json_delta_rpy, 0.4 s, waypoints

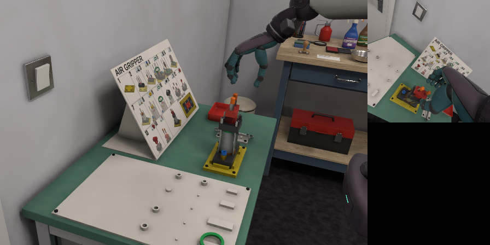R 464 -15 270, 0 0 -100, 100 0 0, 46, tips 14 16 124, 21 77 125, 4 77 125, -12 78 122, -27 80 109. Base. Camera 344 881 588, 27 -85 -46, -94 -33 6

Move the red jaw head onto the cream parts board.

{"arm": {"position": {"x": 28.6, "y": -21.9, "z": -34.8}, "rotation": {"roll": 0.1, "pitch": 0.0, "yaw": 0.0}, "thumb": {"thumb_x": 0.1, "thumb_y": -0.3, "thumb_z": 0.0}, "index": {"index_x": 0.0, "index_y": 0.2, "index_z": 0.0}, "middle": {"middle_x": 0.0, "middle_y": 0.3, "middle_z": -0.1}, "ring": {"ring_x": 0.0, "ring_y": -0.2, "ring_z": 0.0}, "little": {"little_x": 0.0, "little_y": -0.2, "little_z": 0.0}}}
